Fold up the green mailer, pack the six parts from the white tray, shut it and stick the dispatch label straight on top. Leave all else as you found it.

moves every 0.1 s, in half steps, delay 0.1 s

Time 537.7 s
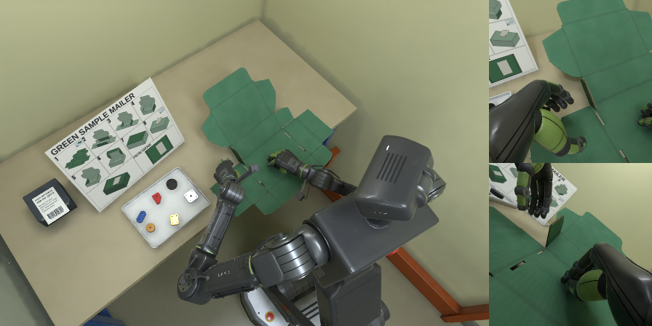C563 R552819406452581534433441545000t512549622i522548625m504552626r488547622l473549609e664799356 L518805388539587531563499422060t515490624i521415625m504416625r488415622l473413609e488775283

R500514500 L551504470509494527500
R500496500 L561500484514494531500
R502476501497500497500 L562498488516494533500
R507456505496498492500t503497501i499500500m500498499r500504500l500504500 L562496487516494533500
R512448507494494487500 L563496485516494531500e568546495
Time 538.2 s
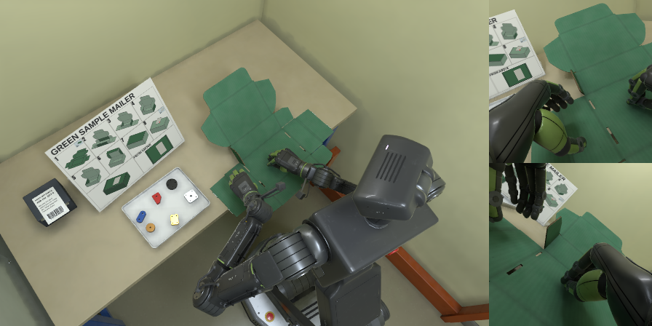C563 R552816406453582532432443546000t512545623i522548625m504551626r488547622l473549609e665799358 L530806379514590541565523427060t515490624i521415625m504416625r488415622l473413609e499784277

R523462506490490479500t503500500 L561496486516496531500
R529480508488486474500t503504499i499497498m501497498 L561498486516496533500
R531488509488484470500t504506498i499495498 L561498486516494533500
R529488508486484469500t504507498 L561496486516494531500
R529486508488486470500t504506498 L559498485516494531500
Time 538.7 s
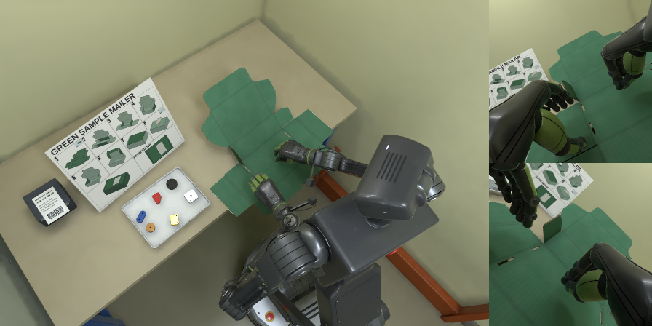C563 R559809407470593520416465542000t512545623i521548625m504551626r488551622l473553609e668792379 L546805376485583554557552436060t515490624i521415625m504416625r488415622l473413609e519795275

R529488508488486470500t504507498m500496498 L558498487518494532500
R529488508488484470500 L558498487518496532500
R529488508488484470500i499496498 L556498486516496531500e543512509
R529488508486486469500t504506498 L552500487515494529500e539510514
R528490510486486469500t504507498 L542500490513496524500
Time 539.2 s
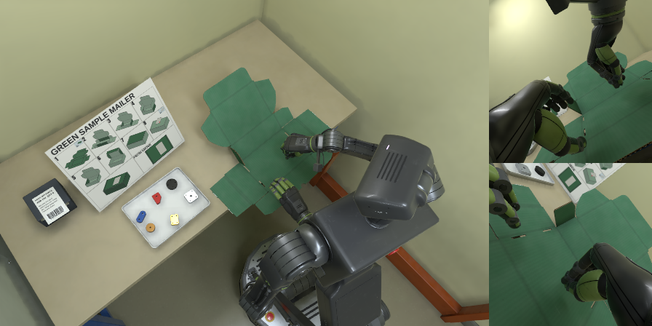C563 R568806409496600507405495531000t512546623i521548625m504551626r488551622l473553609e666782396 L561804372459565564540576448060t515490624i521415625m504416625r488415622l473413609e534799275

R526490510488486470500t504508497i500495498 L525498494506498513500
R525490507488486470500t505509497
R524488504488486474500t504507498i500497499 L499500497500500500500
R520490503491488478500t504506498
R512494502495494485500
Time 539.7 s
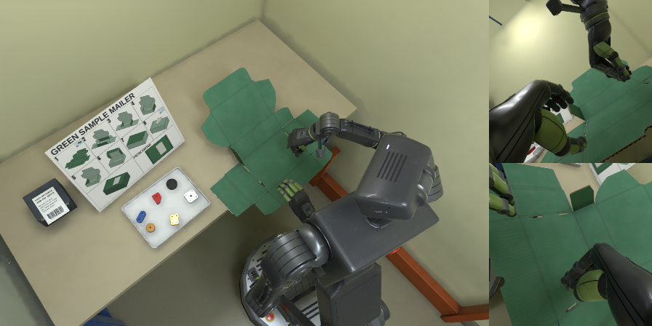C563 R576803411521598497404521519000t512546623i521547625m504551626r488551622l473553609e661775405 L566804372452559565534581452060t515490624i521415625m504416625r488415622l473413609e539800277

R504496501498498495500
Ri499496498
Rt504507498
hold
Rt504507497
R496500499t504506498i499497499 L498498499
L496498499
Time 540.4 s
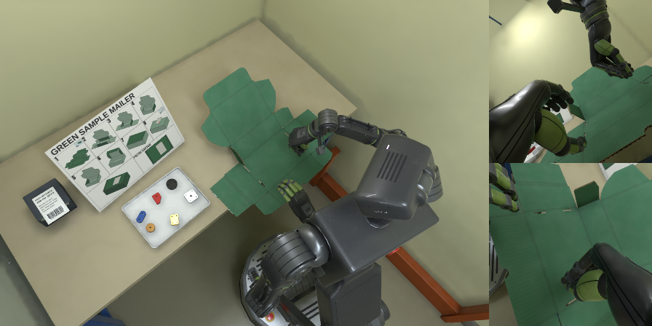C563 R578803412527596496405527515000t512546623i521548625m504551626r488551622l473553609e659773407 L566804371453559565534581452060t515490624i521415625m504416625r488415622l473413609e539800277

Rt504509497i499495498
Rt505513494i499492496m501494496 L498500499
Rt505513495m501494497
Rt504508497i499495498m501495498
Rt505511495i499494497m501494497
R499500497t505508497i499496498m500495497
Rt505510496i499495498m500494497
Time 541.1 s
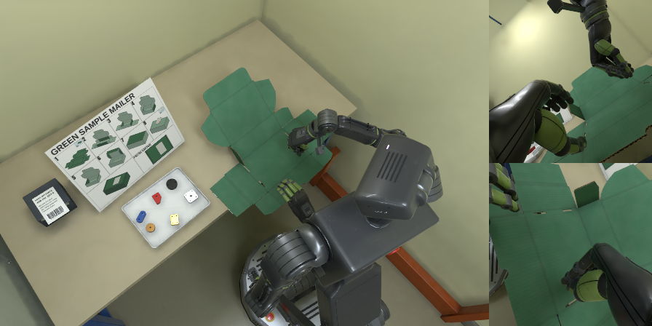C563 R578803412527596496405527515000t512546622i521547624m504552626r488551622l473553609e659774407 L565804372453559565534581452060t515490624i521415625m504416625r488415622l473413609e539800277

Rt505515494i499493497m500493497
hold
Rt506513495i500494497
R498498499499500496500t505509496i500499499m501496497r499502500l499501500 L504502501t500498500i500501500r500502500l500502500
R493498502497500486500t504490503i500511503m499513502r499513504l496515502 L519514507t500493500i499504500m500502500
R487498502496500475500t501462505i501542505m500539503r499536504l496532501 L533528514t500498500i500501500m500501500r500502500
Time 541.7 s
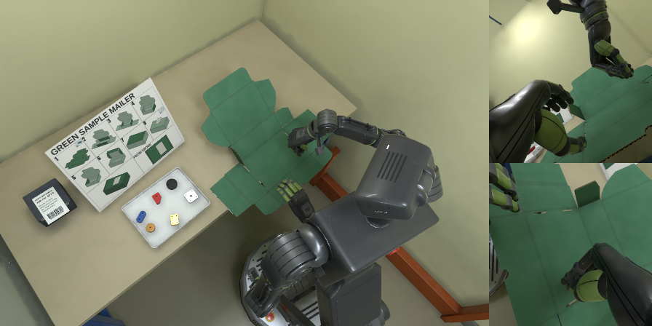C563 R578803411528596496405528515000t511547622i521546624m503551626r488551622l473553609e658774407 L565804372453559565534581452060t515490624i521415625m504416625r488415622l473413609e539800277

R484498503496500471500t501450503i503554501m500551500r499547500l500543495 L544536520t500493500i500504500m500503500
R482498502495500468500t503455498i500541498m502538497r501536497e433478525 L547540522t500502500i500501500m500501500
R482498502495500466500t502473495i499523495e435468527 L547542522
R485498501495500466500m501507498r501510497l502507496e438462524 L538540524i500499500
R485500501495500468500m500503499l501507496e441460521 L516534527
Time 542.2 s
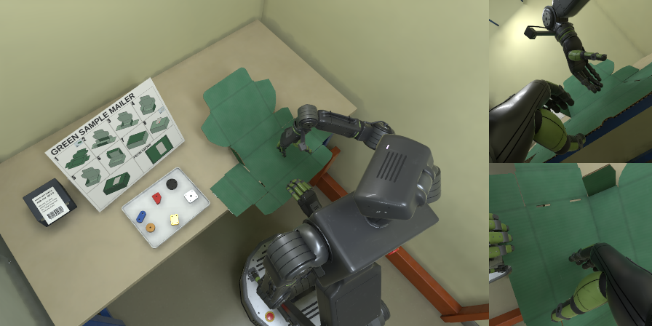C563 R575803412553584491417554513094t515493624i522601626m504604626r487601623l471597606e641769413 L577815377452559565534581452053t515487624i521419625m504418625r488417622l473415609e550802284

R487508502495500473500e448466515 L494524528
R491522501498500482500r500501500e471478509 L482510527500502500500
R494532500e490488505 L481500523
R496532499e496500501 L490496511
R496524499500500500500 L496490501
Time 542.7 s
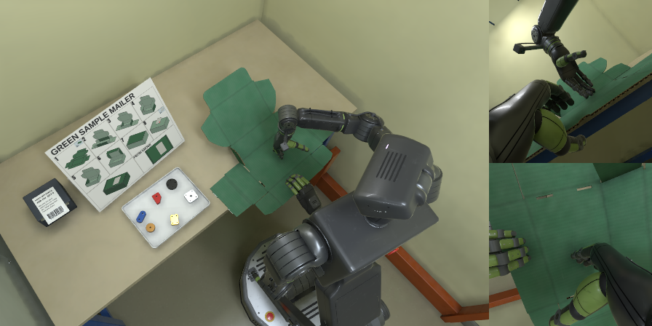C563 R572807413570571489430571511096t515488623i521606624m504607625r487607621l473602603e631761416 L576820385453559566534581452055t515488624i521418625m504418625r488417622l473415609e551802290

R501516498 L498472499498502495500
R505514498i500505498m500505499 L495454502497504490500
Ri500506498m500506499 L491446507495506490500
Ri500507497m500507499r500503499 L486446514494506487500
Ri500509497m500508499 L480448520495504485500
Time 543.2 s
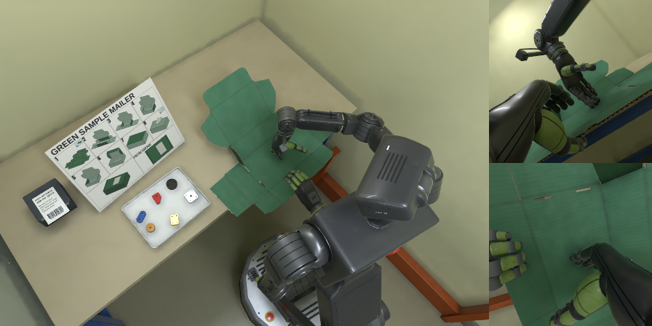C563 R571809413568572489429569512096t515488623i521601626m504602626r487605622l473603603e630761416 L575812386458563566537578449058t515491624i521418625m504418625r488417622l473415609e549802289

Ri499510496m500509499r500504499 L473452526495506485500t499494500
Ri499511496m500510499 L467460531495506483500e477500515
Rr501504499 L462468535495506483500t500489500
Ri500511496m501510499 L460478539497504486500t500488500
Ri500511495m501511498 L460488539498504489500t500487500
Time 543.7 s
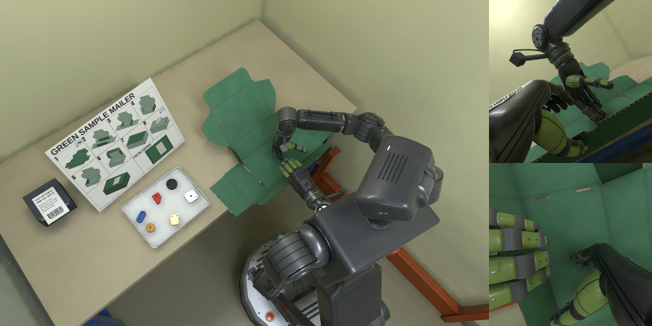C563 R571808413568572489429569512096t515488623i521603625m504603626r487606622l472603603e631761416 L569801393472571564545569443062t515495624i521418625m504418625r488417622l473415609e545802291

Ri500512495 L463494538499502491500t500486500
Rm501511498 L469500531498502493500
Ri499512495m500512498r500503499 L480500518t500487499
Lt500489499
Ri499513494m500513498 Lt500490499
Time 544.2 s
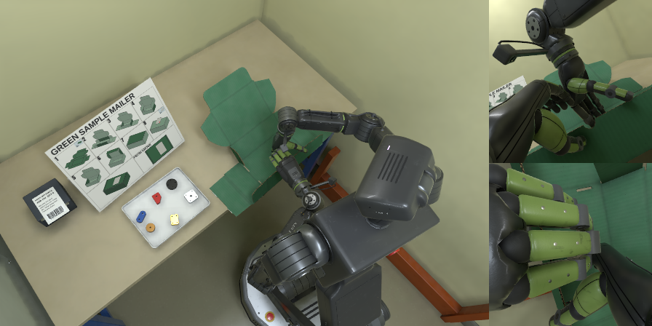C563 R571808413568572489429569512096t515488623i521603625m504604625r488607622l472603603e631761416 L562800400480574563549564441055t515488624i521418625m504418625r488417622l473415609e541802295

Rr500502499
Lt499493500
Ri500513494m501513497 Lt499494500
Rm501514497r500501500 Lt499495500
hold
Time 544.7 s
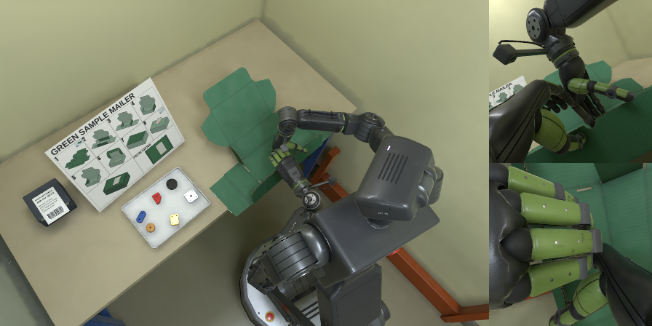C563 R572808413568572490429569512096t515488623i521605624m504605626r488609621l472603603e631761416 L561800400479574564549564441052t515485625i521418625m504418625r488417622l473415609e541802295

Ri500514494m501515498 Lt499496500
Rr499500500 Lt499497499
Rm501515497
Rr500499500 Lt499498499
Rm500516497
Rr500499500 Lt498498500
Rm500516496 Lt498500500i500498500m500499500r500499500l500499500
R508520496499500504500i500514493m500517496 Lt498502501i500497500m500498500r500498500l500498500
R517522495501502515500
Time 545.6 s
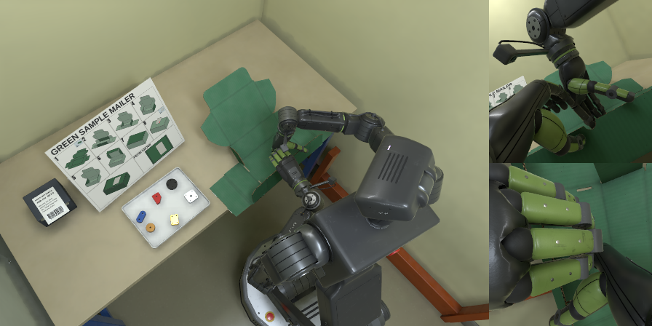C563 R572808413568573490428568512096t515488623i521605624m504605626r487607621l472603603e631761416 L561799400479574564549564441054t515487624i521417625m504417625r488417622l473414609e541802295

R525526494503502522500 Lt498502500
R528528493504500525500m500518496
R531530492504500525500i500508496 Lt499502500
R531534490504502525500i500498501
R529536489503504522500i500492504 L500504483499498502500
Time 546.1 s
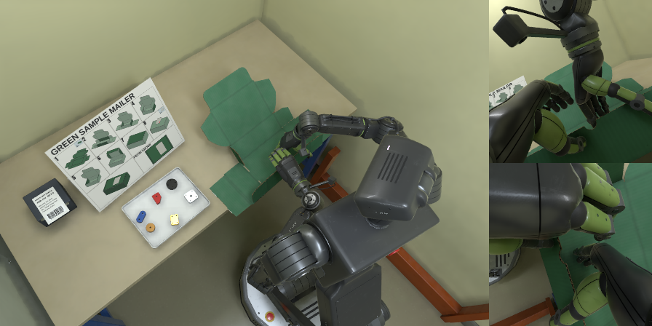C563 R576811412544590494412544515096t515488623i521616620m504608624r487607621l472603603e649764415 L561800400479574564549564441060t515491624i521416625m504416625r488416622l473413609e541802295

R525536490500504517500i500491504 L505502457501498504500
R516532491498504506500m500512498 L487504438501498503500e479496448
Rm500510499 L458506427498496499500e456488435
R504524495495500490500m500507500 L433508427496494494500e444480426
Rt500501501m501506501 L421510431493494489500t501499500e436472424
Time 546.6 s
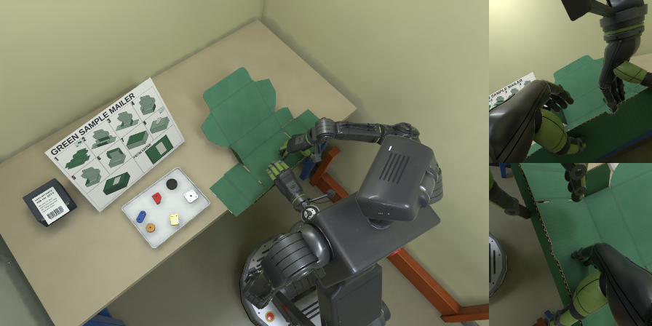C563 R579814411527596496406528519096t515487622i521606624m503613623r487607621l472603603e663767411 L559800387477574563549565442061t514491625i521416625m504416625r488415622l473413609e536801284

Rm501505501 L419510436495494492500e431464428
Rt501503501m501504501 L421506443496496494500e428456435
Rm501503501 L428502476e436464464
R505524498494500487500m502502502 L436500517e454482504
Rt500502501m502502502 L454500551501498498500e474502535
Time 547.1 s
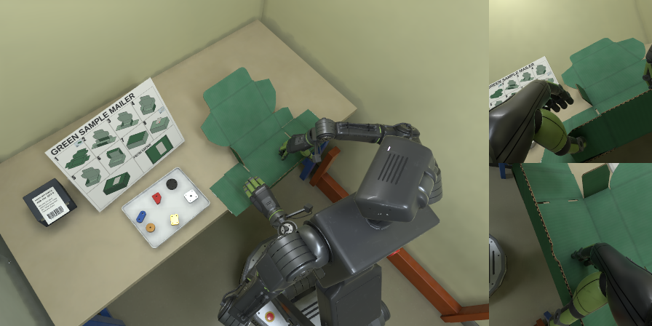C563 R578814411527596496406527519096t515487623i521606624m503612624r487607621l472603603e664767411 L538802372480578559555559441060t515491625i521416625m504416625r488415622l473413609e518791266

Rm502501502 L471500568501500498500
L492498574503506497500
Rm502501501 L512496572507510494500
Rm502500501 L526498563501516485500
L533498550492520480500t501498499e488504551
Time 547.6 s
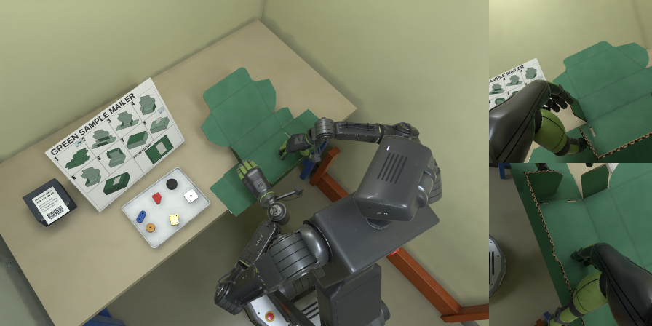C563 R578814411526596496406527520096t515488623i521606624m504610625r487607621l472603603e664767411 L534802390487577562555558440061t514492625i521416625m504416625r488415622l473413609e515794279

Rm502499502 L533500538487520476500e482498549
Rm502498502 L533504527482518474500e482494544
Rt499502500 L532506518480516473500e484492539
R510524495m502497502 L534506512481516472500
Rt499502500 L534508506480512473500t502500501
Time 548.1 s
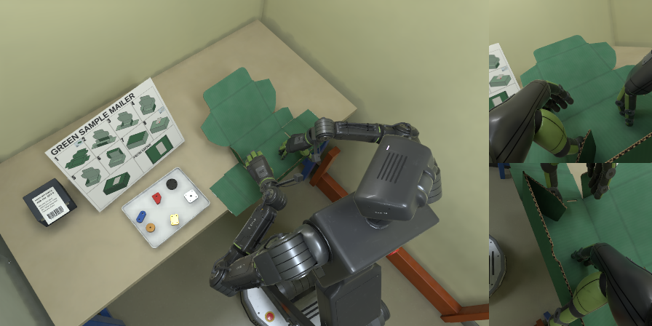C563 R578814411526596496406527520096t516489623i521606624m504609625r487607621l472603603e664767411 L544803398516585551554535424059t514490624i521416625m504416625r488415622l473413609e511793291

Rt499502500m502497502 L534508500479506475500t502501501
Rm502496503 L527506497485502484500
hold
Rt499502500 L492498499504498506500t501501500
Rm501495503 L475494497513494517500t501501500
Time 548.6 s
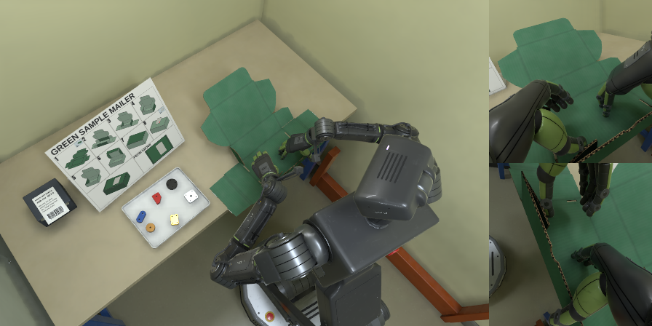C563 R578814411526596496406526520096t516490623i521606624m504609625r487607621l472603603e664767411 L550805397530587540554518418059t516490625i521416625m504416625r488415622l473413609e511794297

Rt499502500 L467492497517490523500
Rm501494503 L465490498520488527500t500502500
L463492491520486527500
Rt498500500 L463494480518484526500t499501500e504500461
Rm502494503 L464496470516482525500
